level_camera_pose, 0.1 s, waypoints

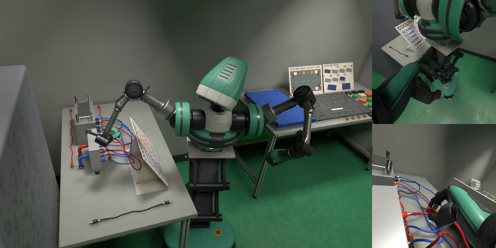R -383 1064 1375, -13 85 51, 36 -43 83, 12, tips 15 31 124, 24 57 125, 6 59 125, -10 43 56, -22 42 51. L 547 950 1105, 18 92 36, 96 -9 -25, 29, tips 15 -25 124, 24 -69 125, 7 -68 125, -10 -40 66, -21 -39 60. Base. Camera 2093, 4 56 83, 100 -8 0
R404766594487585551536457583012t500500500i500500500m500500500r500500500l500500500 L637738526518592536596491475029t500500500i500500500m500500500r500500500l500500500 B500500500

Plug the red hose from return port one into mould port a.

R397766624471594519505481598001t502518494i498492497m500492496r500499501l501500500 L637738526518592536596491474029m500499500l500499499
